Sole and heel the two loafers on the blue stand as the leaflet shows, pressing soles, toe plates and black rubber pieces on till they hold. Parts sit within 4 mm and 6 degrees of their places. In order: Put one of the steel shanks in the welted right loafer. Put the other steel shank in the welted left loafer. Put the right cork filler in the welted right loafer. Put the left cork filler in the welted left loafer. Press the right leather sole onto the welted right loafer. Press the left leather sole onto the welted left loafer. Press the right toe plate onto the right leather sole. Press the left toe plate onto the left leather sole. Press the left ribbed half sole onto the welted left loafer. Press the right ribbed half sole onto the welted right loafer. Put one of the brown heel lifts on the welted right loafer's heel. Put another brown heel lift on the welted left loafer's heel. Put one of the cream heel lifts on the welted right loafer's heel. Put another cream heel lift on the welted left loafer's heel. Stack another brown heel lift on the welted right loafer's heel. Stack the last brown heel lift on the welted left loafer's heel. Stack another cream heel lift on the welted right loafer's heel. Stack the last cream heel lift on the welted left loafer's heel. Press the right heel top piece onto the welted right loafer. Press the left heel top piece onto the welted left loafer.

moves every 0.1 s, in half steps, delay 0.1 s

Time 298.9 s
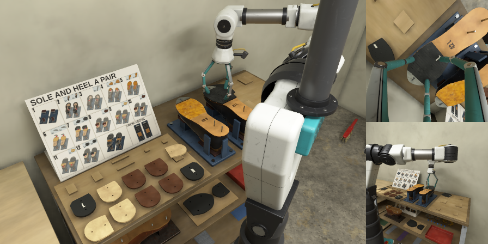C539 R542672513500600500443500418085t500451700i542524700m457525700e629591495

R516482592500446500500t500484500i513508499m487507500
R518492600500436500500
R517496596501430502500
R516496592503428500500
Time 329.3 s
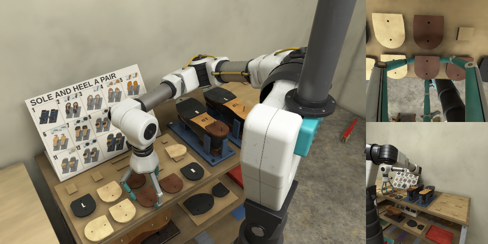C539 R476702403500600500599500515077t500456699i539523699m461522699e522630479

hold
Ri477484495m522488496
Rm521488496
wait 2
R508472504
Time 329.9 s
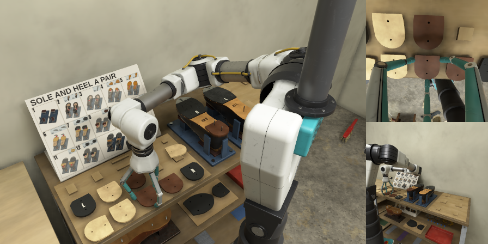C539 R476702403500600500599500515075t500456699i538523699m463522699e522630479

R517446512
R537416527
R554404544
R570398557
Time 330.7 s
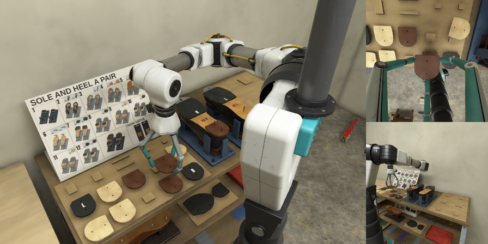C539 R496675420499600499599501515075t500456699i539523699m463522699e540616496

R605448586e650456563
R607460589e669456553
R609466590e686456540
R611470591e704456524
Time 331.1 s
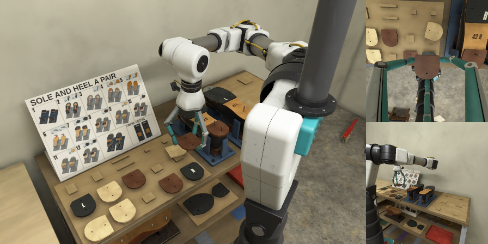C539 R512667434499600500599501516075t500456699i539523699m463522699e560610504

R611470591e712452502
R611472591e723448480
R610472589e724444455
R610476589
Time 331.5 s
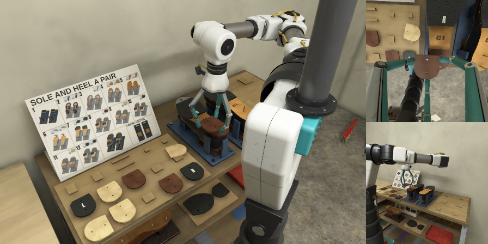C539 R531663451499600500599501516075t500456699i539523699m463522699e595602506

R610482589502498499500i477482495m519488496
R609494590e699434388
R605504586e672444379
R593512577502500499500
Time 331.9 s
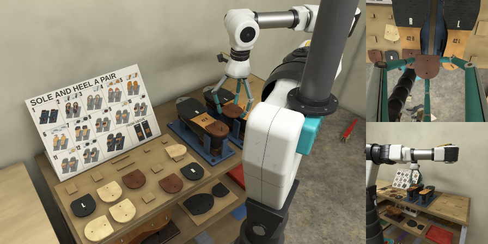C539 R553661469499600500599501517075t500456699i539523699m464522699e639589488

R582518566
R562524550
R544524537
R525518519
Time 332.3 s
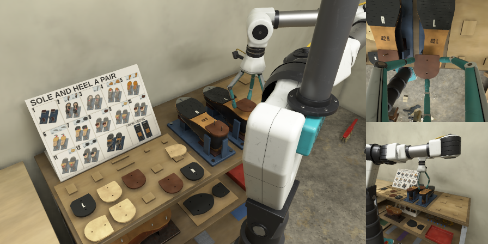C539 R565665479499600500599501517075t500456699i539523699m464521699e653583474

Rt501518497i478481494
R503502500
hold
hold
hold
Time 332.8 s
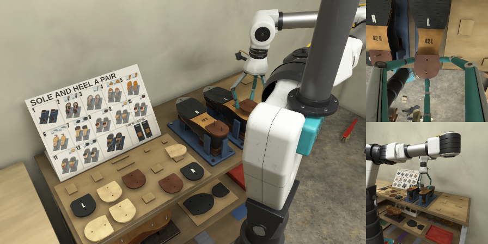C539 R566666480500600500599500517075t500456699i539522699m464521699e654583473

hold
Ri478483495m517489497
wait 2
R499500498
R499504496500502500500
R501508494500504500500
R501510494t501518498i477482495m516489497
R500510497
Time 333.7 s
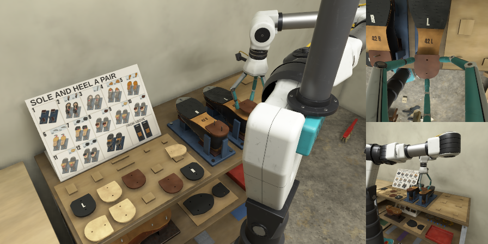C539 R566668480500600500599500516075t500456699i539522699m464521699e654583473

R499510498
R499510498t501519497i476482494m516490497
R499510496
R500510497
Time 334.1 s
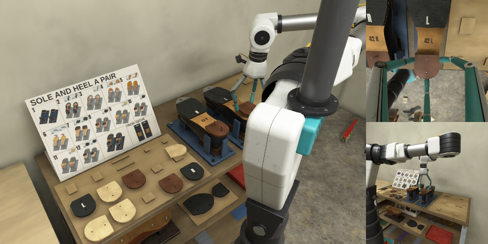C539 R566670480500600500599500515075t500455699i539522699m464521699e654583473

R500512497t501518497i478482494m515490497
R499512498
R498510497
R498510497
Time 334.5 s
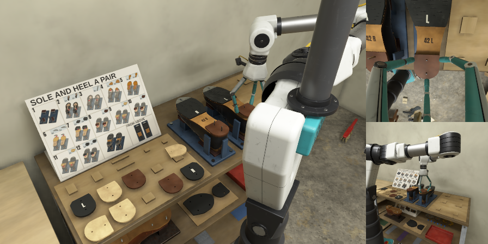C539 R566672480500600500599500515075t500455699i539522699m464520699e653583474

R500510497
R500510497
R500510497
R498508497
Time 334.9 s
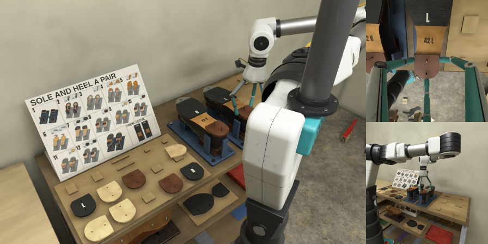C539 R567674480500600500599500515075t500455699i539522699m464520699e653583474

R500498497
R499496498t501519497i479482496m515492497
hold
hold
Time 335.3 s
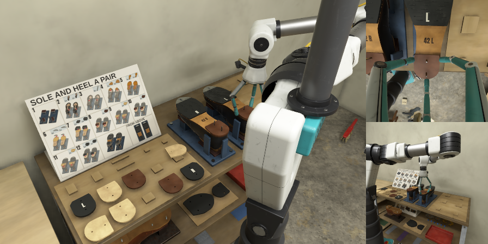C539 R567674480500600501599500515075t500455699i539522698m464521699e653582474

Rt501518497i478481495m514491497
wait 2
R499494496
R499488496
R499468496
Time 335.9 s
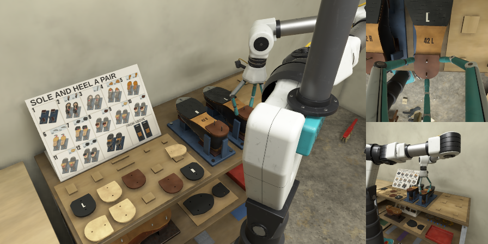C539 R566674480500600500599500515075t500455699i539522699m464521699e653582474

R500452497
R499454498
R499472498
hold
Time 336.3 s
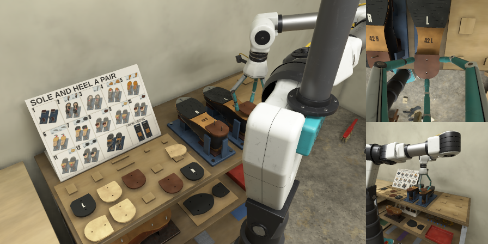C539 R566668480500600501599500515075t500455699i539522699m464521699e654582473

hold
hold
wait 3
R499500496
R499504496500498500500
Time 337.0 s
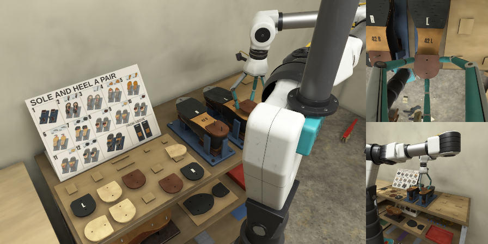C539 R566667480500600500599500515075t500455699i539522699m464521699e654582473

R499506496
R499508496
R499510496
R499510496
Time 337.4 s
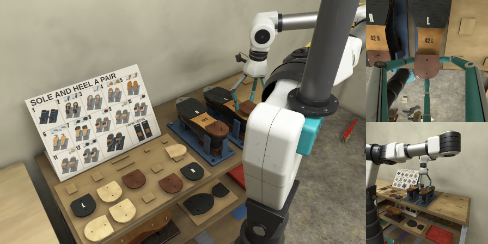C539 R566668480500600500599500516075t500455699i539522699m464521699e654582473

R500510497t501518497i479480495m513491497
R500498497
hold
hold
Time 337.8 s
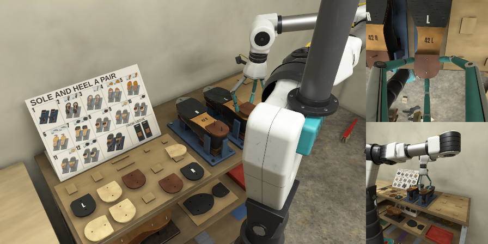C539 R567670480500600500599500516075t500455699i540521699m464521699e654582473

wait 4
R498500497t501519498m512490498
R498504497
R498506497
R500508497
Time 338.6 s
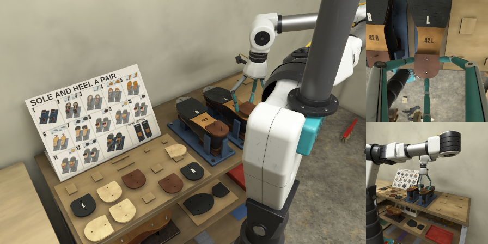C539 R566670480500600500599500516075t500455699i540521699m464520699e654582473

R500508497
R500510497
R499510498
R498510497
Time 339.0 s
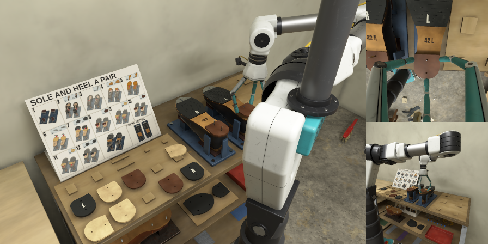C539 R566672480500600500599500516075t500455699i540521699m464520699e653582473

R499510496
R499510496
R500508497
R499508498
